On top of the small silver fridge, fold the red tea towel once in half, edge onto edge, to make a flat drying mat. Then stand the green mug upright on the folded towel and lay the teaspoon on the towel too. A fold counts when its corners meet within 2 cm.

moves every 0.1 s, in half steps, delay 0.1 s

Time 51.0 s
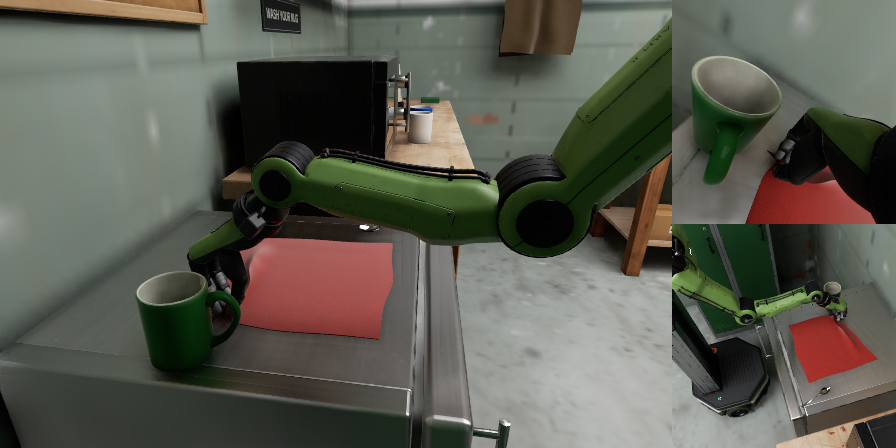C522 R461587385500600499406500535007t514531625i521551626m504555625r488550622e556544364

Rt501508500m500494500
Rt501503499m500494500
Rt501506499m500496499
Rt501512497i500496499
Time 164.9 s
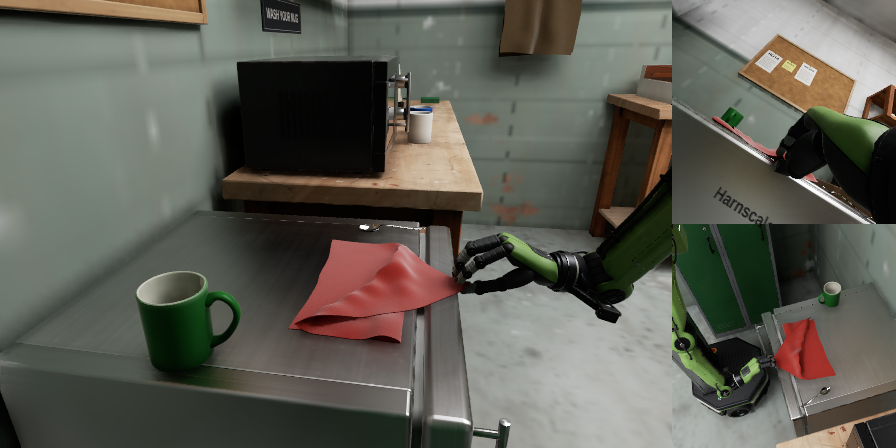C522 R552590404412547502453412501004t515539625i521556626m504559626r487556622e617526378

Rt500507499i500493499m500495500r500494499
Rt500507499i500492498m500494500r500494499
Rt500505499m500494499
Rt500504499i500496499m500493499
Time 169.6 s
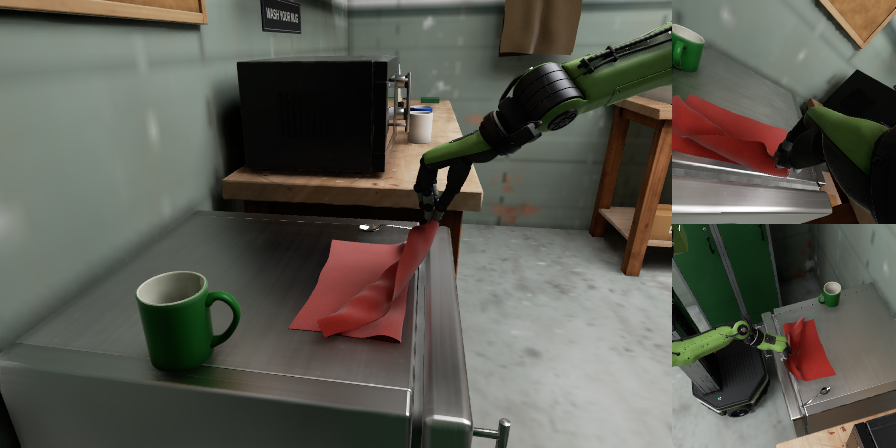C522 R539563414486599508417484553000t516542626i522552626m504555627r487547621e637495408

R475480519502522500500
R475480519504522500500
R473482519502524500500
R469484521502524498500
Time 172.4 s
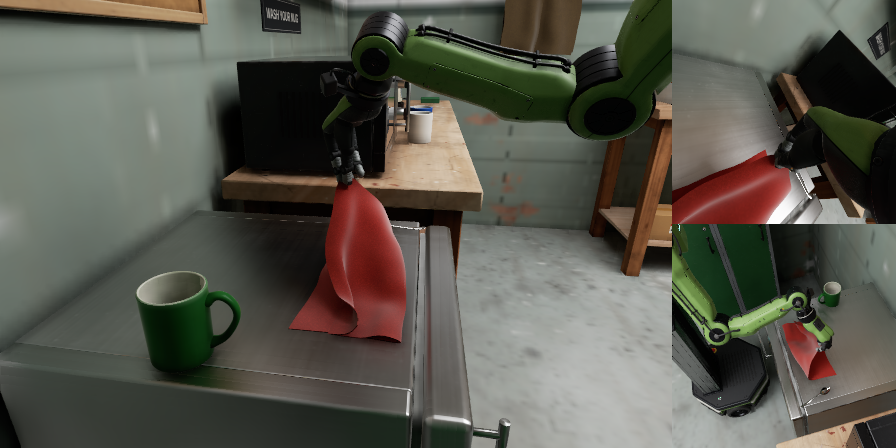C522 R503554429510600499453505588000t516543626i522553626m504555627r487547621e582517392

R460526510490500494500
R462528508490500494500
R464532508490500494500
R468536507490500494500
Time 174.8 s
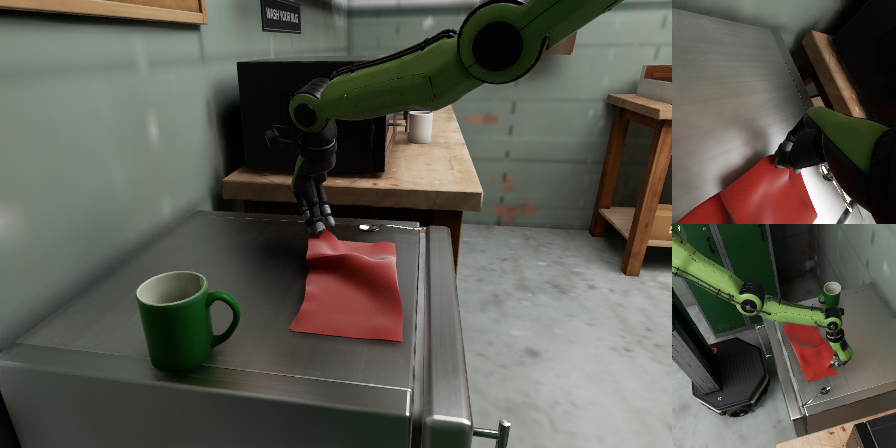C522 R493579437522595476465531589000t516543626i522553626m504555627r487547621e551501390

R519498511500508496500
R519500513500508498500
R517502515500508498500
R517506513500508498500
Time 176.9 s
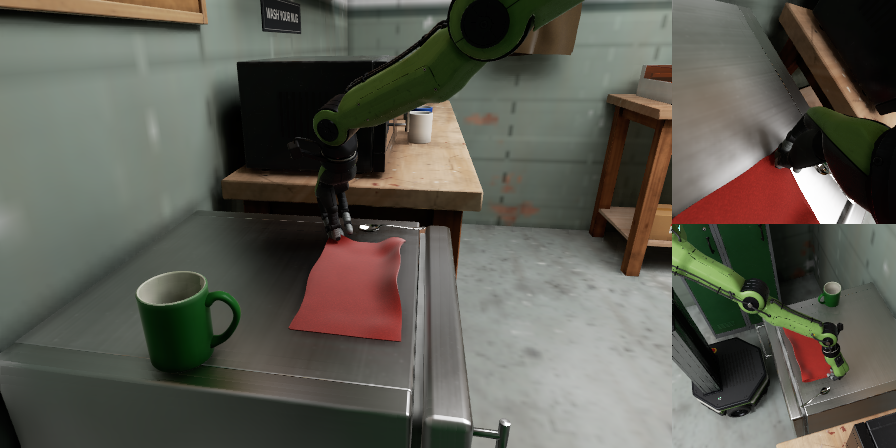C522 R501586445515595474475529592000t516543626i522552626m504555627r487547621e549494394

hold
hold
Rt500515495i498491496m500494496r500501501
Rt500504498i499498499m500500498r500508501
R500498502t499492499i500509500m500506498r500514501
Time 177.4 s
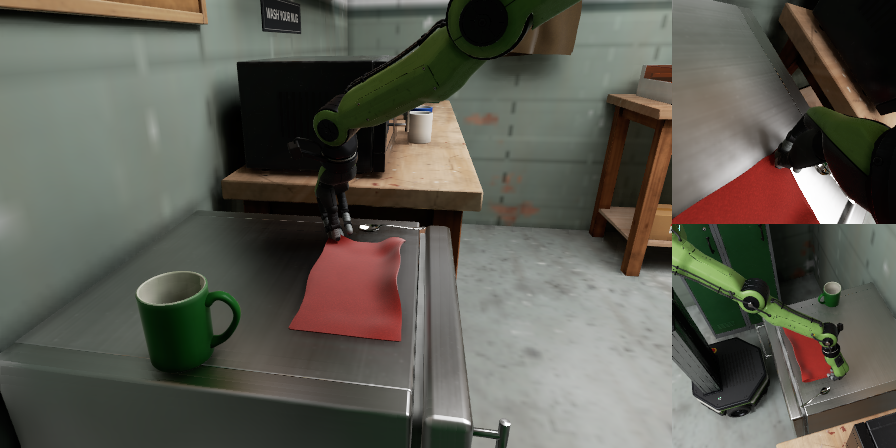C522 R501586445515595474475529592000t516543626i521554627m504555627r487548622e548494394

R498496504t499487499i500511500m500507498r500511500
R498494506t499487498i500511499m500507499r501508499
R498494508502498502500t500492500i500504499r500505499
R498494508t500498500m500501500r500504500
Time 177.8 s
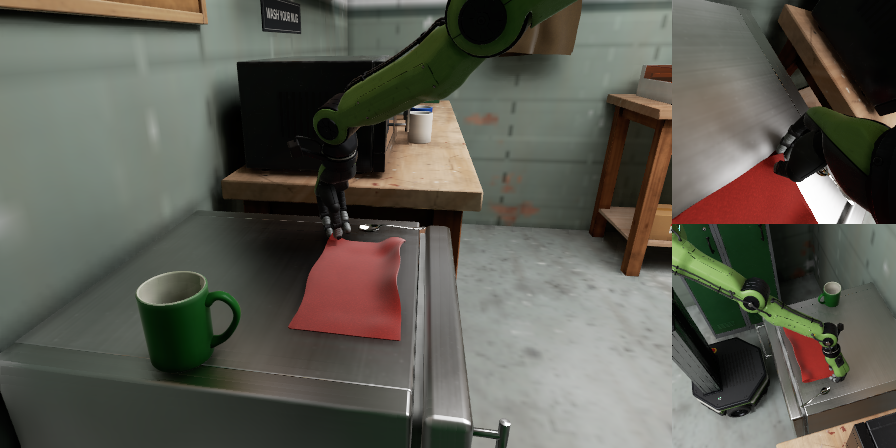C522 R500585446515596475475529592016t515532624i521564626m504562625r487560622e548493395

R498492508
R498486504500502498500i500499500
R498480502498502496500
R498474500496502494500
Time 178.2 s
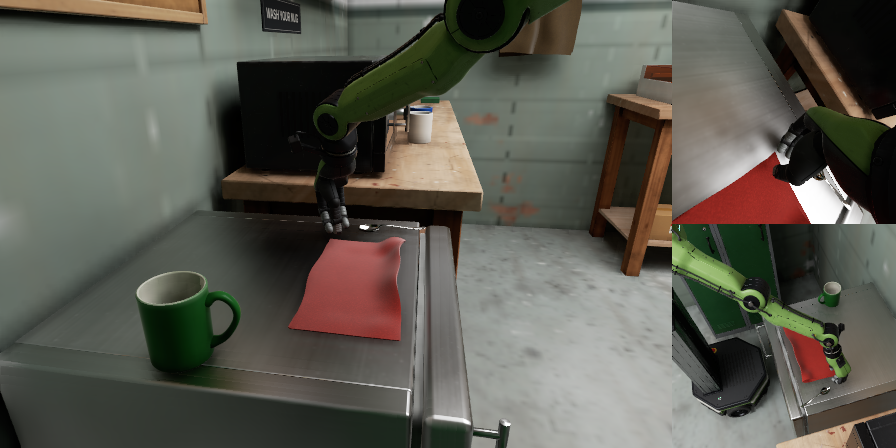C522 R500583448515596475474528593019t515530624i521564625m504563625r487564622e548493395

R498466502494500492500
R500462502494500490500
R500458502496502490500
R500460500500502490500
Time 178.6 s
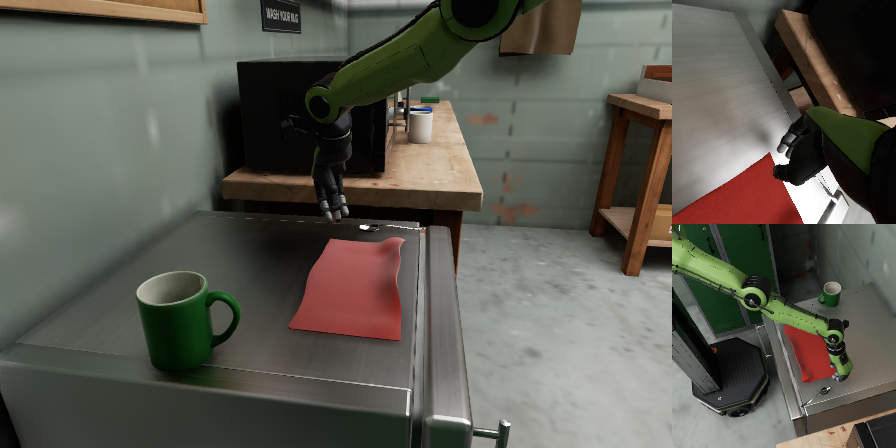C522 R500575448521593471477533592018t515530624i521563625m504563625r487564622e547489397

R502466498502502492500
R504480496
R502492498
hold
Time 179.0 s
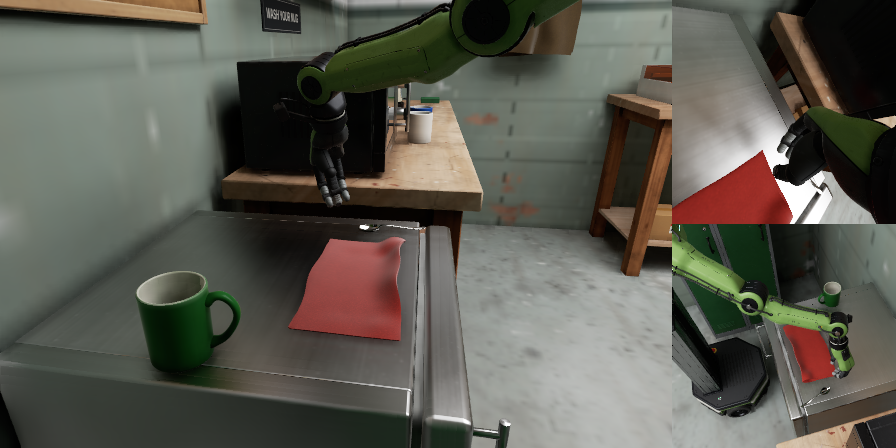C522 R500570448524593472480534592018t515530624i521563625m504563625r487564622e550493397

hold
hold
hold
hold
hold
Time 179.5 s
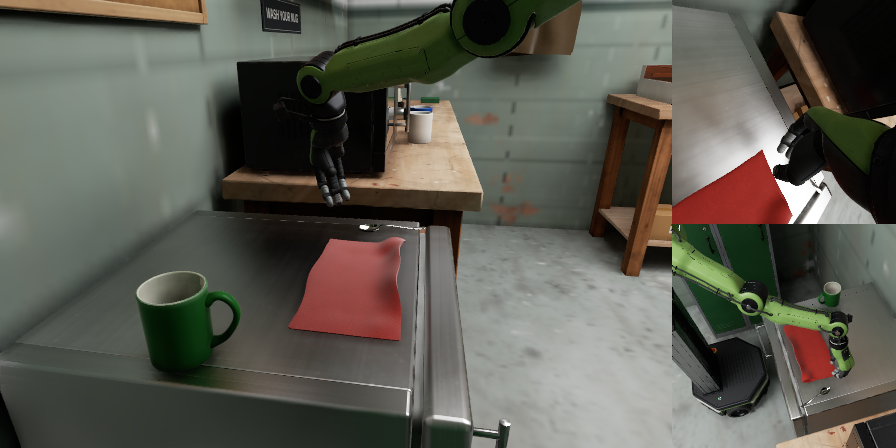C522 R500570448524593471480534592018t515530624i521563625m504563625r487564622e550493397

hold
R506498494504500500500
R511498487508500500500
R519500483510498502500
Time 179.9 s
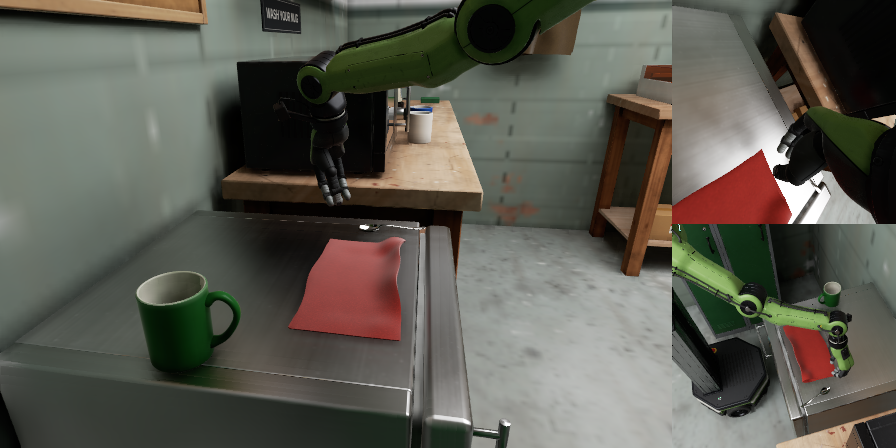C522 R501569447525593473480532593018t515530624i521563625m504563625r487564622e552495396

R521500481510498502500
R523502479510498504500
R521502479510498506500
R523502479510498506500
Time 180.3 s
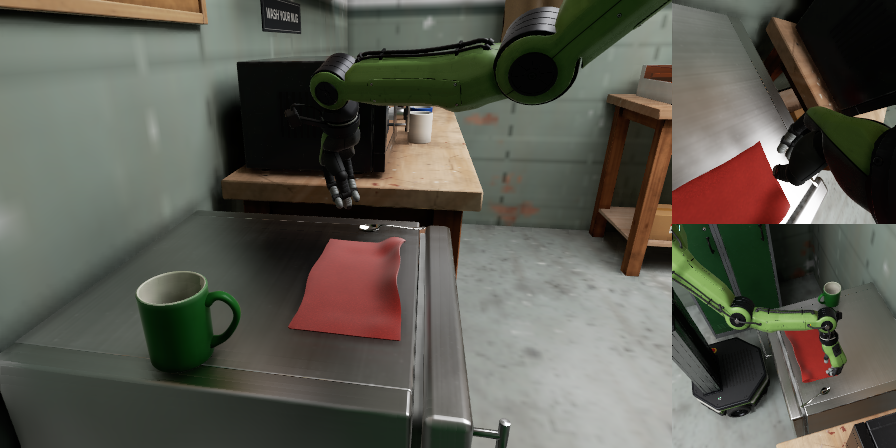C522 R505570444523595481478524595018t515530624i521563625m504563625r487564622e563507395

R525502477510496506500
R527502475508494508500
R527502475508494508500
R527502475508494508500
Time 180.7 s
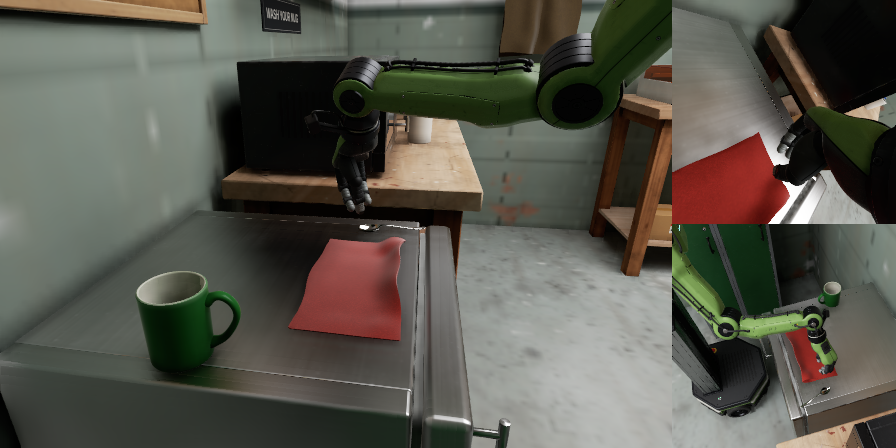C522 R511570439519598489474515595018t515530624i521563625m504563625r487564622e576514393

R527504475506492508500
R527504475506492508500
R525506475504492508500
R525508475504492508500
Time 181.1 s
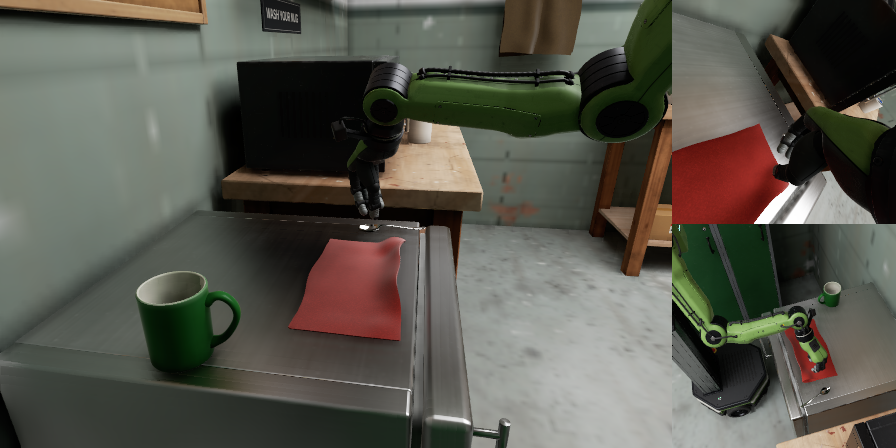C522 R517570434513599496468508594018t515530624i521563625m504563625r487564622e589519392

R527510475504490508500
R525512477502490508500
R523514479502492506500
R523516479502492506500
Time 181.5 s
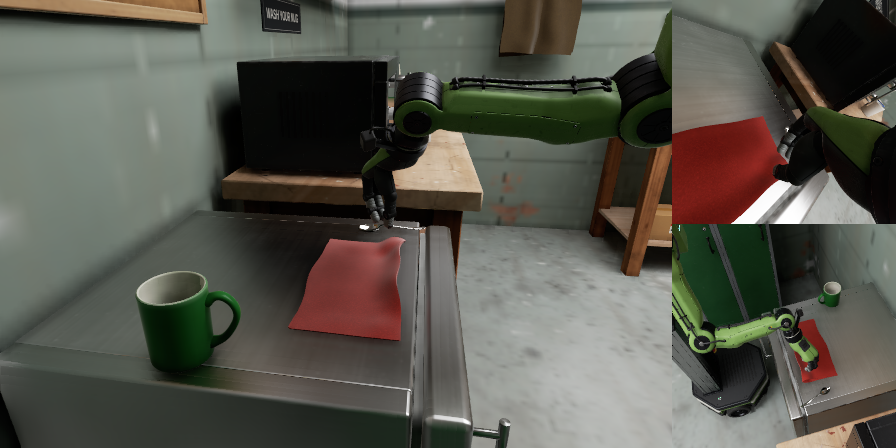C522 R523573429507600499461503592018t515530624i521563625m504563625r487564622e602520392

R521516481500490508500
R517520483500490508500
R515522487500492506500
R512522489498492506500
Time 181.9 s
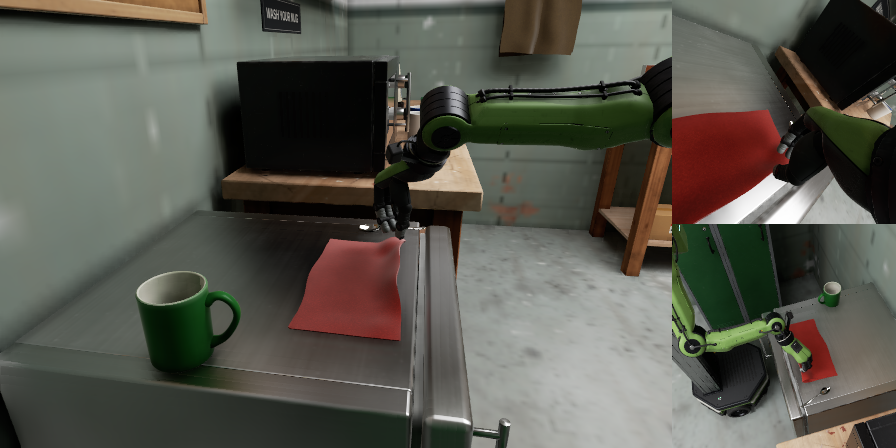C522 R526576426503600500455501589018t515530624i521563625m504563625r487564622e609520391

R508522492498494506500
R506514494
hold
hold
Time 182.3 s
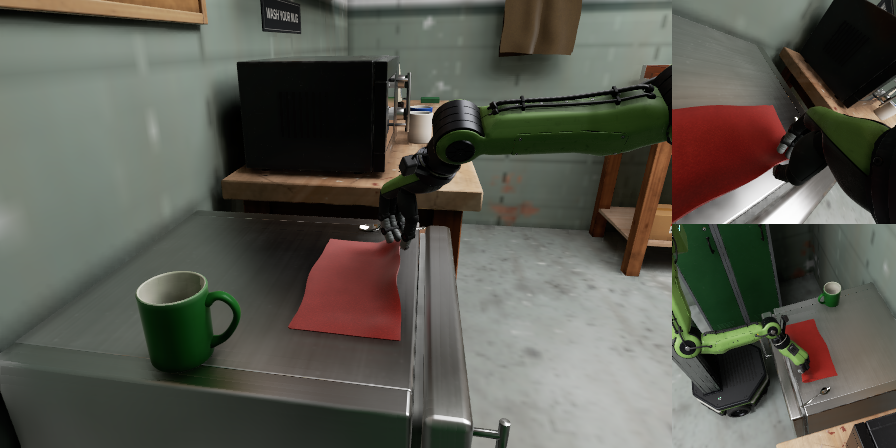C522 R528580425499600500452500588018t515530624i521563625m504563625r487564622e613520390

hold
hold
R498500500
R498500502
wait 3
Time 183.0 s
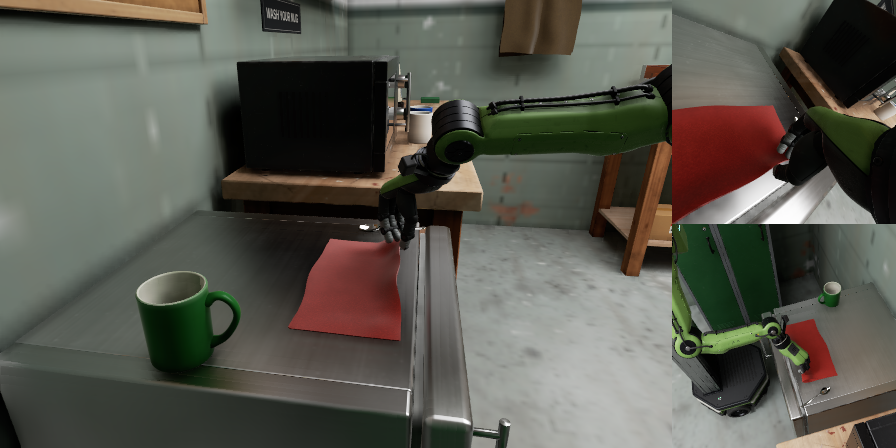C522 R527580425499600500452500588018t515530624i521563625m504563625r487564622e612520390

R500502500500498500500
R498506500500496500500
R500510500500496500500
R500512500500496500500
R500512500500496500500
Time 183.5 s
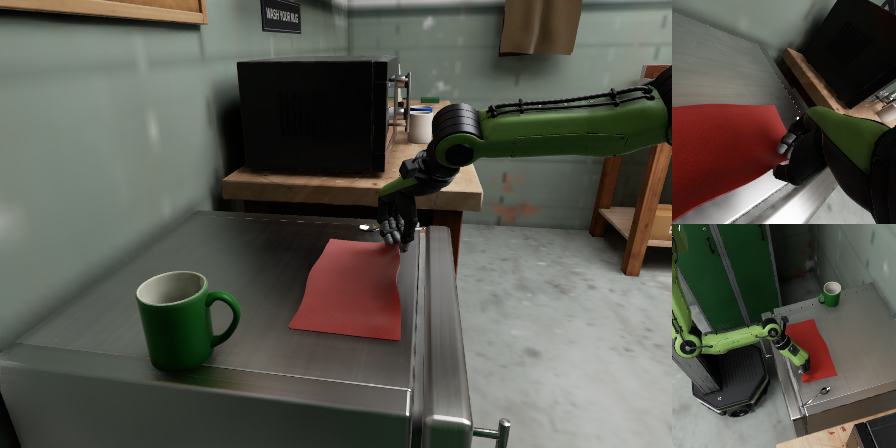C522 R527581425499600500450500587018t515530624i521563625m504563625r487564622e612521390

R500510500500496500500
R500510500500496500500
R500512500
R500512498500496500500
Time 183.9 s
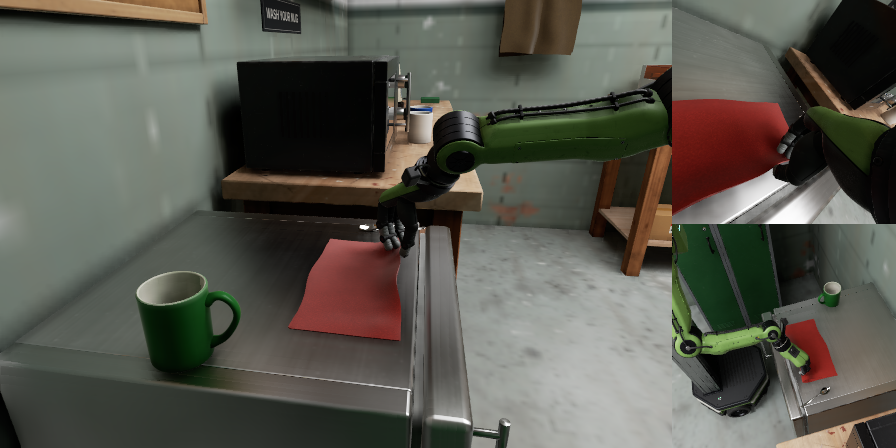C522 R527584425500600500448500585018t515530624i521563625m504563625r487564622e612521389

R500510498
R502510498500498500500
R500508498500498500500
R500506500500498500500
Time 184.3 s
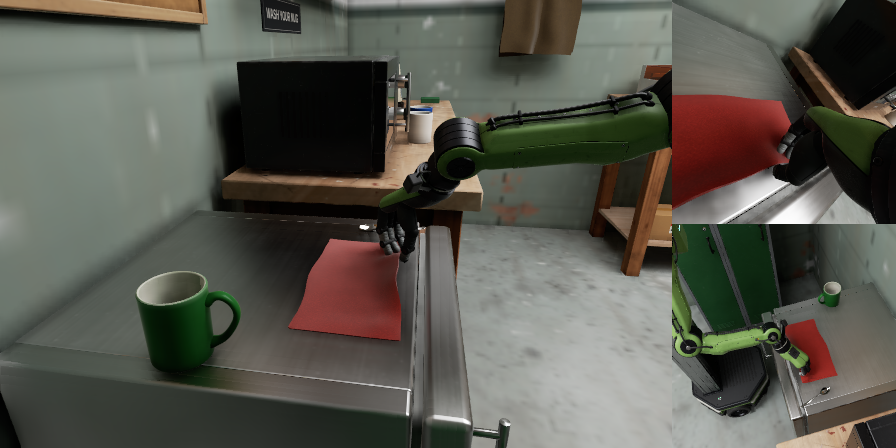C522 R527586425500600500446500584018t515530624i521563625m504563625r487564622e612522388

R500506500500498500500
R500506500m500501501
hold
hold
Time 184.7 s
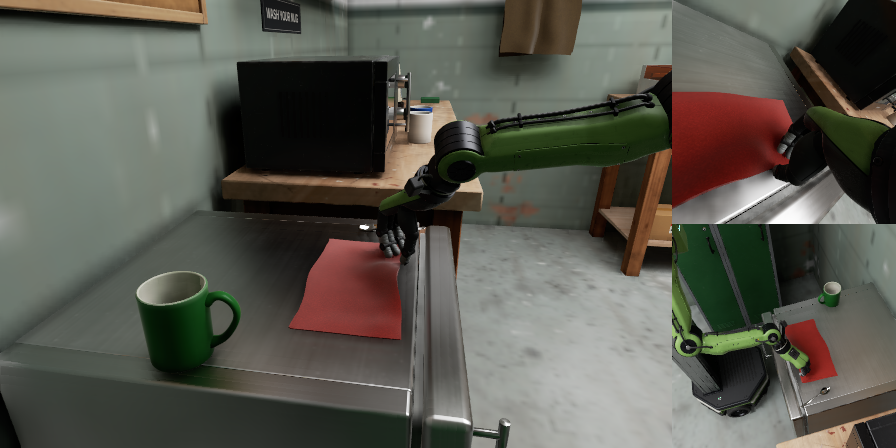C522 R527587425500600500445500583018t515530624i521563625m504563625r487564622e612522388

hold
hold
R500488498500502500500i499500500
R500474496500506500500
R498466492500506500500
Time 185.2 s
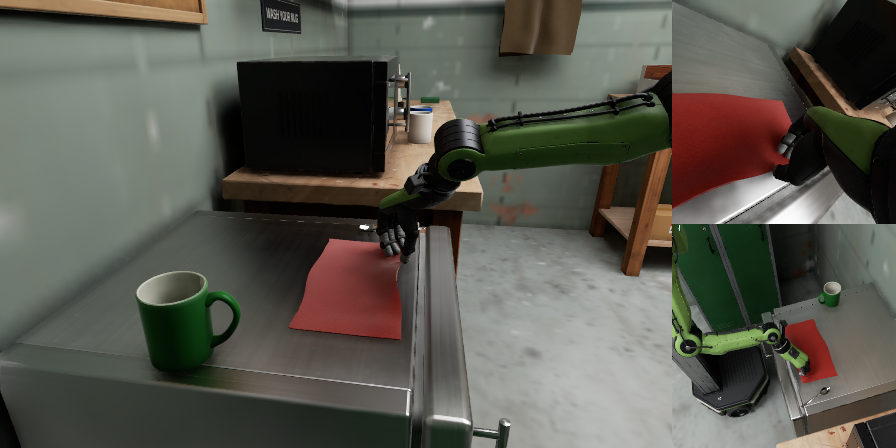C522 R528586425500600500446500584018t515530624i521563625m504564626r487564622e612522388

R495466484
R493470474500498500500i501500500
R493476468500492500500
R492484464500488500500
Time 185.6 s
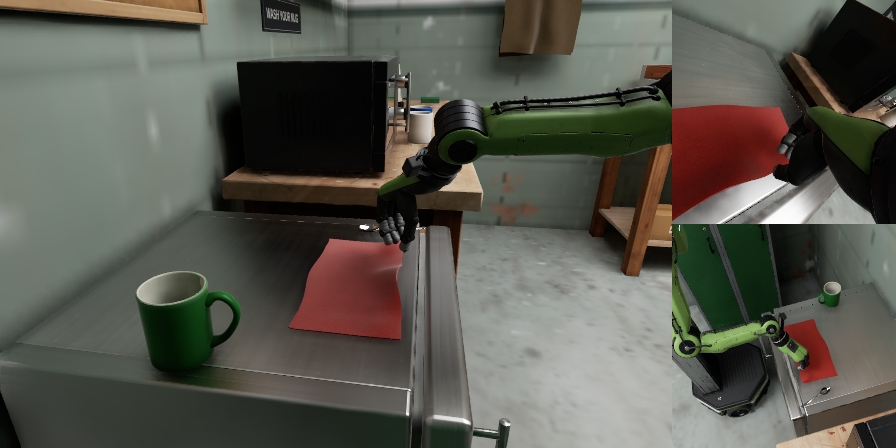C522 R526579421499600500446500584018t515530624i521563625m504564626r487564622e613521389

R492490462500486500500
R490496462500484500500
R490500462500482500500
R492500464500484500500
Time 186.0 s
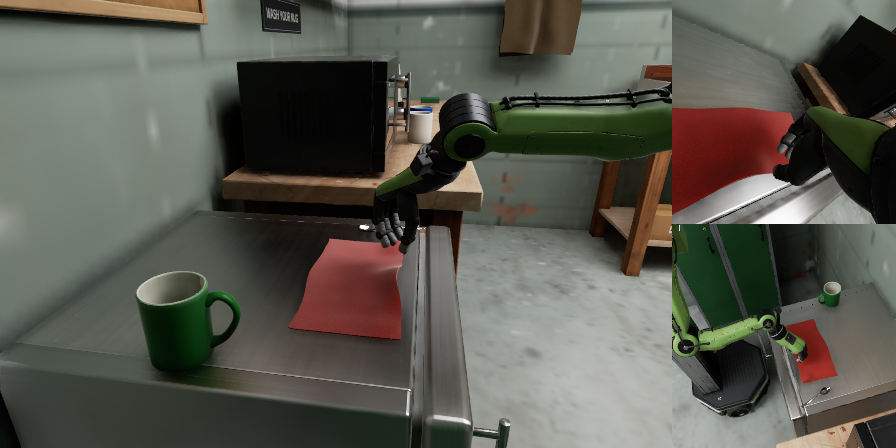C522 R525577413499600500437500578018t515530624i521563625m504564626r487564622e614522386

R492502464500486500500
R491504466500486500500
R491506468500486500500
R493512474500488500500
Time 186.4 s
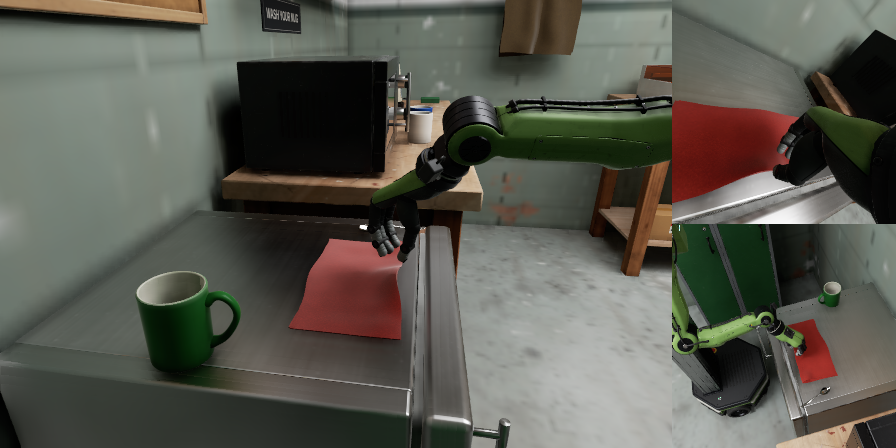C522 R523577406500600500429500571018t515530624i521563625m504564626r487564622e615524382

R495516480500490500500
R497512486500494500500
R500504494
hold
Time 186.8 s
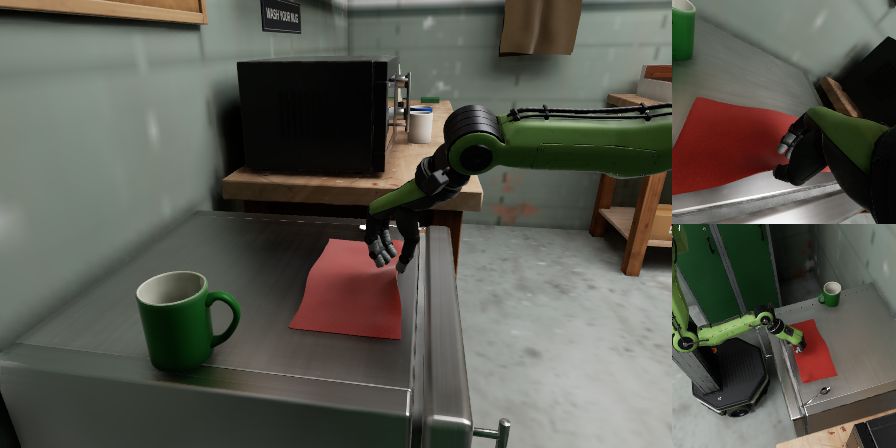C522 R522580403500600500425500566018t515530624i521563625m504564626r487564622e615526379

hold
hold
R500504496500498500500
R500506492500496500500
R500506490500494500500
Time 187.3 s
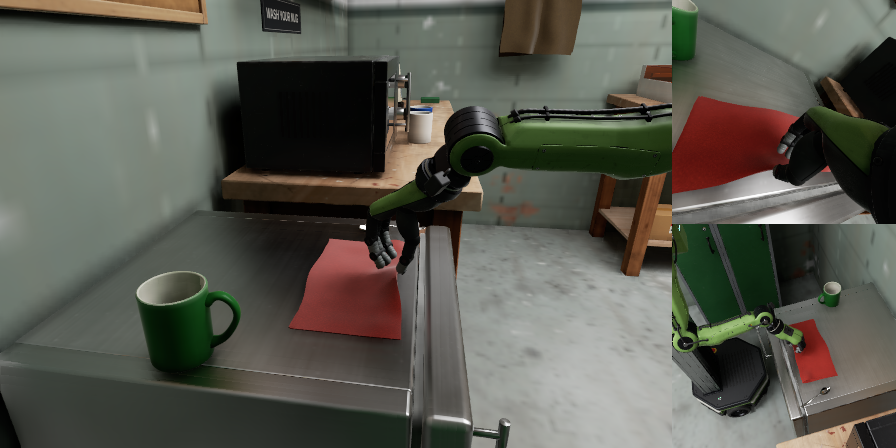C522 R522580402500600500424500565018t515530624i521563625m504564626r487564622e615526379

R498506490
R498510492500496500500
R498510494500496500500
R500512496500496500500
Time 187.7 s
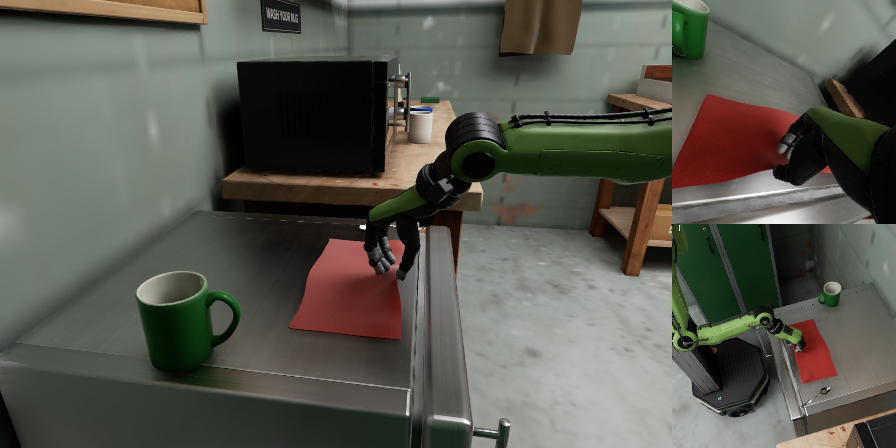C522 R522582401500600500422500563018t515530624i521563625m504564626r487564622e615527377

R502512496
R502512498500498500500
R500510500500498500500
R500510500
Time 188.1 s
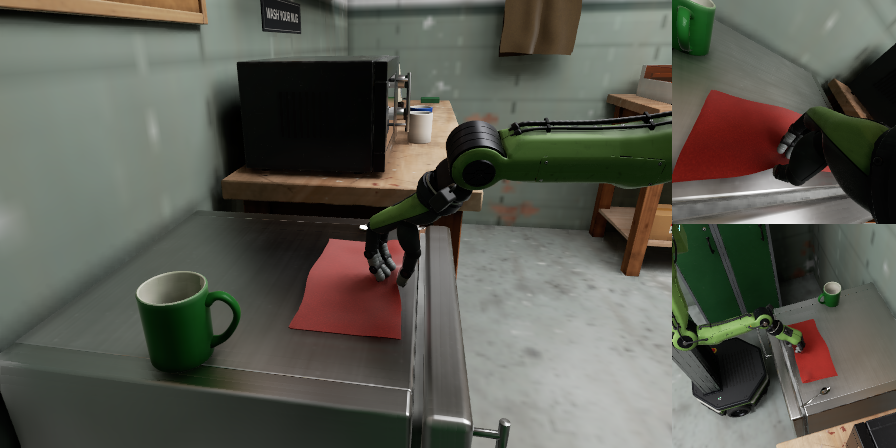C522 R522584400500600500421500561018t515530624i521563625m504564626r487564622e615527376

R500510498500498500500
R500508498
R500506498
R500506500
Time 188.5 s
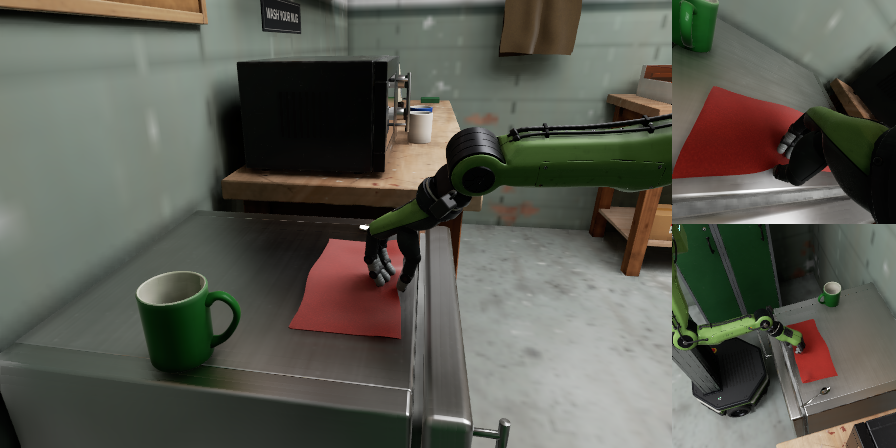C522 R522586400500600500420500560018t515530624i521563625m504564626r487564622e615527375

R500506500
R500504500
R500502500
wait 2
R500492500
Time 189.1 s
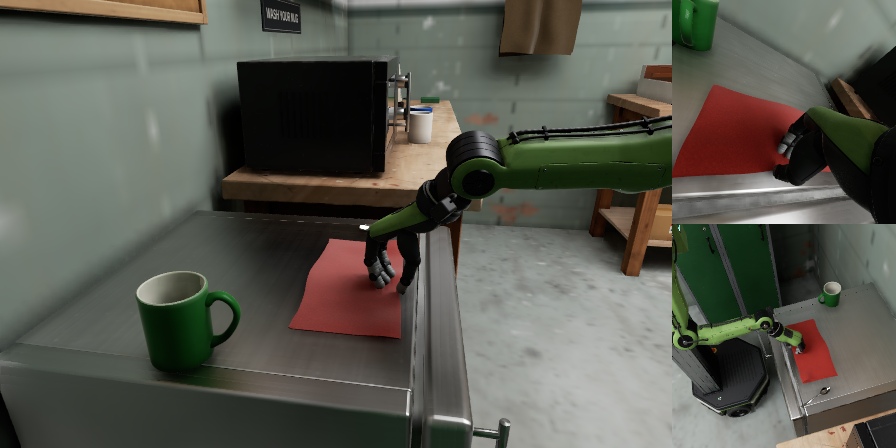C522 R522587400500600500420500560018t515530624i521563625m504564626r487564622e614527375

R500480498500502500500m500500499
R498470498500504500500
R494464496500506500500
R490460492498506502500
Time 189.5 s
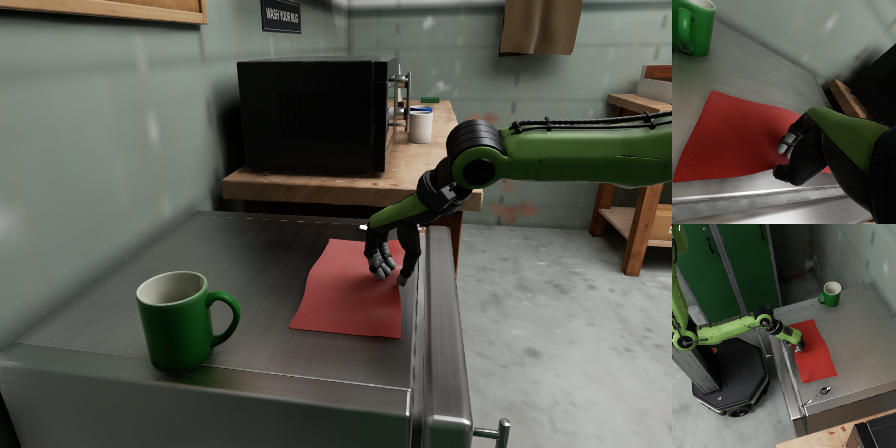C522 R522583400500600500421500562018t515530624i521563625m504563625r487564622e615527376

R488462493498506502500m500500501
R490476494
hold
hold
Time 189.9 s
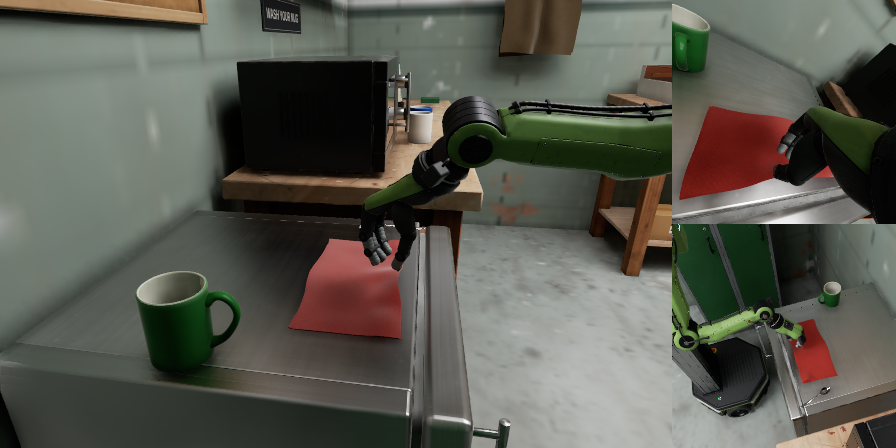C522 R520576398499600498423500564018t515530624i521563625m504564626r487564622e614527377

R500500500
R498498500t500496500i500504500m500504500r500504500
R490488494498502502500t500487500i500513500m500512500r500511500
R481476489496504502500t500480500i500520500m500515500r500517500
R475470485496504504500t500475500i500525500m500519500r500523500
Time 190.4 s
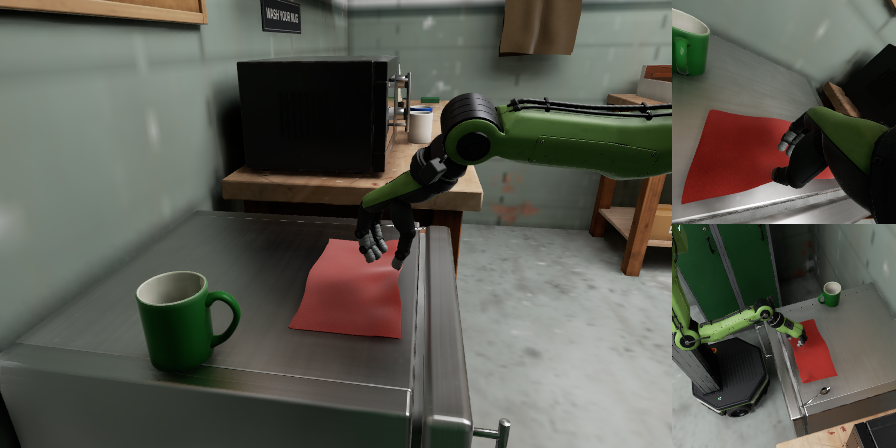C522 R518574397498600497424500565041t515519625i521575626m504574626r487574622e612527376

R471468485496504504500t500474500i500526500m500522501r501522501
R467466485496504504500t501480499i500520499m500525500r500525500
R463466484496502504500t501486498m500520499
R461468482494502504500i500505498
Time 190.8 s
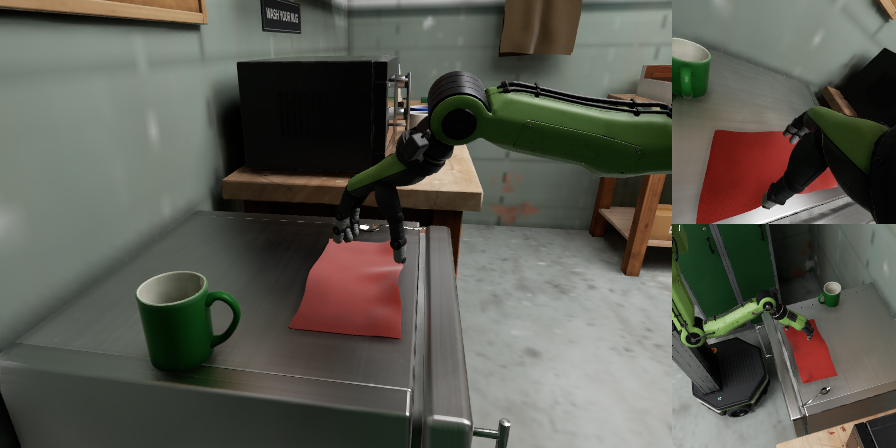C522 R512568395495600495426499567092t515493624i521602625m504599626r488602623e607528375

R459470480494502504500t500496499i500503499m500504499
R459472478494500504500
R457476476494498504500
R455478476494496504500
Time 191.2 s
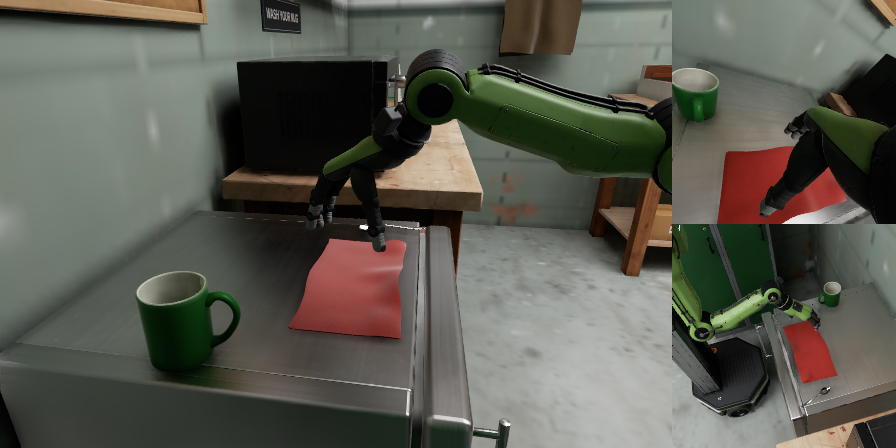C522 R502561390491599490426500567096t515488623i522606624m504606625r487607622e597530371

R451476474494496506500
R451476474496494506500
R451478472494494504500
R449480472494494504500
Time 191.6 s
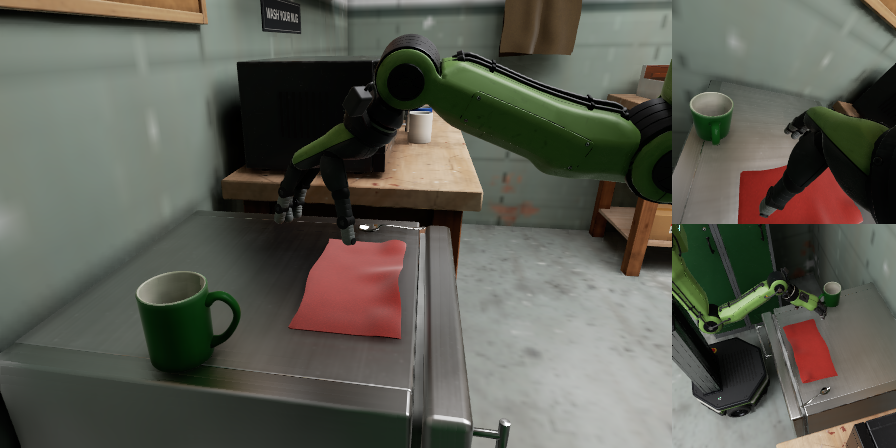C522 R493557385488598487424500565096t515488623i521606624m504606625r487607622e589530367

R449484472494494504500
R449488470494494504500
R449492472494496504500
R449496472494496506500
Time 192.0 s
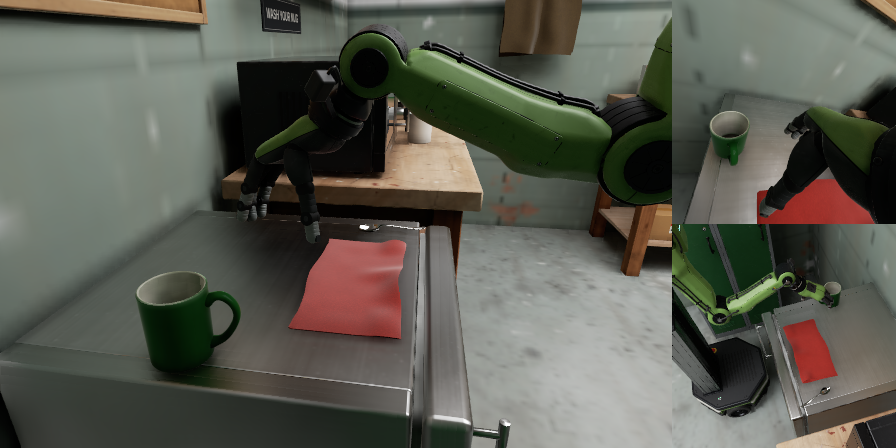C522 R482554378486597482421500562096t515488623i521606624m504606625r487607622e579529363

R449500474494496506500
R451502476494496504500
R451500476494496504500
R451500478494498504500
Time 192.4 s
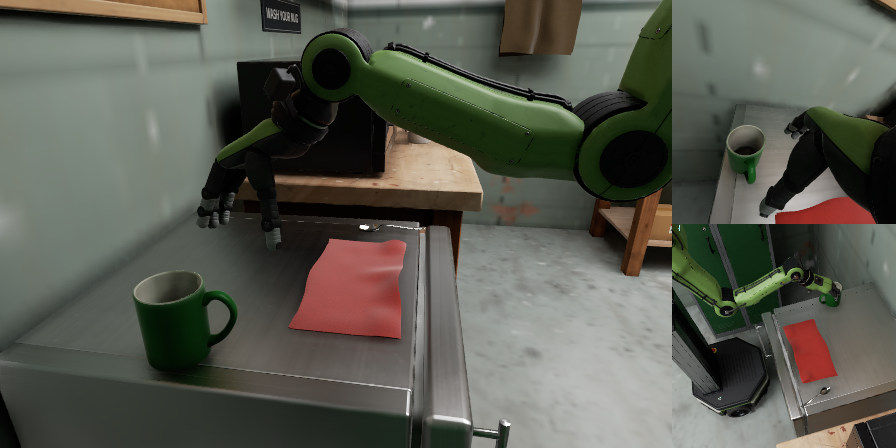C522 R470553372483596477419500559096t515488623i521606624m504606625r487607622e568526358

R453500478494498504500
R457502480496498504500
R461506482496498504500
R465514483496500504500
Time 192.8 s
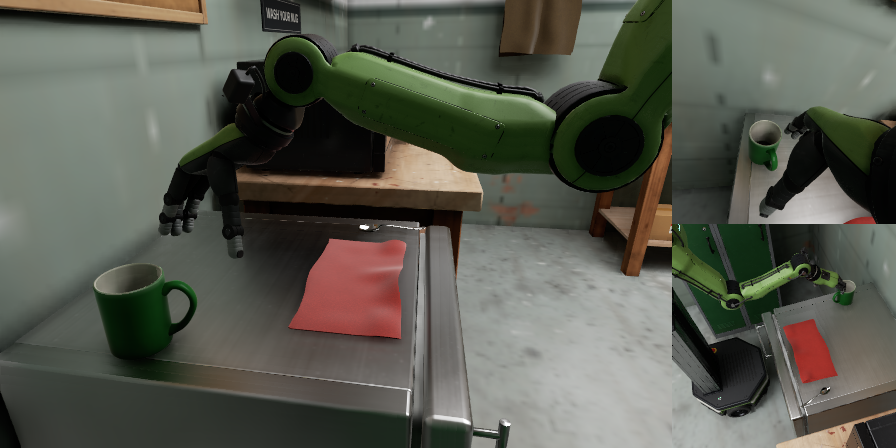C522 R461554368482595474419500558096t515488623i521606624m504606625r487607622e563523356

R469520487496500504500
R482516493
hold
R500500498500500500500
